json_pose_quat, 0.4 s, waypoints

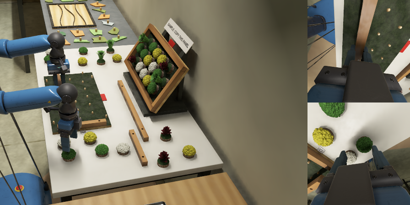R 329 -261 67, 0 1 -100, -47 -88 -1, 72. L 335 119 97, 1 0 -100, 100 1 1, 22. Base. Camera 218 -1415 1027, 30 78 -55, 95 -31 8
{"right": {"position": [0.329, -0.261, 0.067], "rotation": [0.004, -0.970, 0.243, 0.002], "gripper": 0.072}, "left": {"position": [0.335, 0.119, 0.097], "rotation": [0.004, 0.703, 0.711, 0.002], "gripper": 0.022}, "base": [0.000, 0.000, 0.000]}

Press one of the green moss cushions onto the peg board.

{"right": {"position": [0.323, -0.274, 0.067], "rotation": [0.000, -0.966, 0.260, 0.000]}, "left": {"position": [0.282, 0.124, 0.070], "rotation": [0.001, 0.706, 0.708, -0.002], "gripper": 0.008}}
